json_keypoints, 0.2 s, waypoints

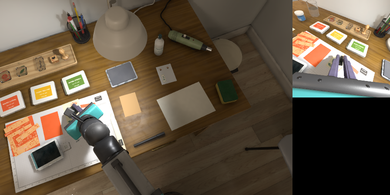R 415 729 57, 25 69 -68, 94 -35 0, 15. Camera 295 370 900, 31 12 -94, 38 -92 1
{"arm": {"points": [385.0, 646.5, 139.0, 398.7, 734.9, 57.1, 431.9, 722.5, 57.0]}}

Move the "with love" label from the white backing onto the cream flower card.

{"arm": {"points": [387.5, 653.2, 134.0, 402.4, 741.1, 52.0, 433.2, 729.6, 51.9]}}
